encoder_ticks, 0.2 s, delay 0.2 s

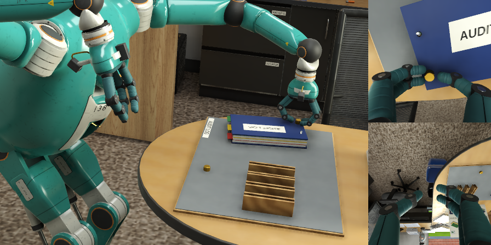R joints 90 128 -43 122 118 -75 -77, 415 -394 1033, 36 8 -93, -25 97 -1, 27, tips 0 -23 146, 12 21 147, -12 21 147. L joints 102 68 -78 72 -85 80 -147, 614 334 776, 0 0 -100, -99 -11 0, 20, tips 0 22 129, 12 -14 130, -12 -15 131. Torso joints 366. Base. Camera 971 -1397 1521, -36 84 -40, 91 42 6
3071,3504,1560,3431,3390,1191,1173,27,0,-23,146,12,21,147,-12,21,147,3203,2821,1158,2869,1077,2953,380,20,0,22,129,12,-14,130,-12,-15,131,366,0,0,2048

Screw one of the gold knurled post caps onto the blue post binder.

3070,3503,1559,3431,3390,1192,1173,27,0,-23,146,12,21,147,-12,21,147,3206,2823,1152,2868,1080,2948,1011,25,0,22,129,12,-21,130,-12,-20,131,367,0,0,2048
